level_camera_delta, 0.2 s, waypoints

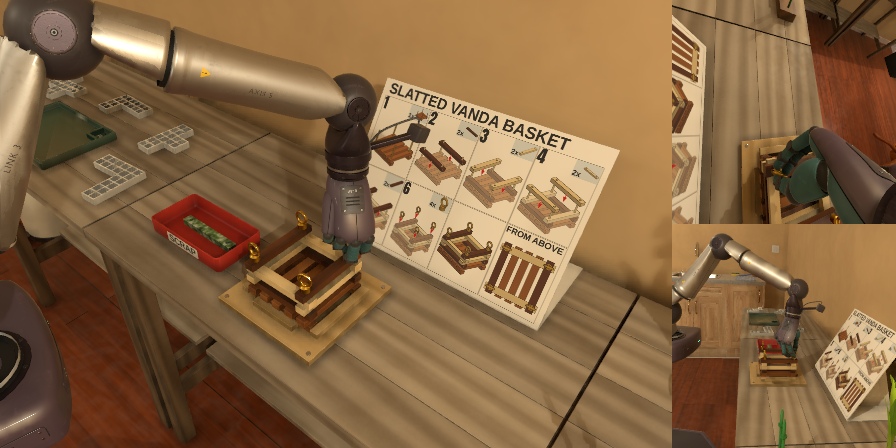R 21 556 671, -11 89 44, 13 45 -88, 4, tips 15 37 124, 23 55 125, 5 56 125, -11 42 56, -22 42 51. Base. Camera 672, 0 61 79, 100 1 0

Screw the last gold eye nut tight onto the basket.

R498501502501570501496t501515495i498491497m501493496r500500500l501500501 B500500500
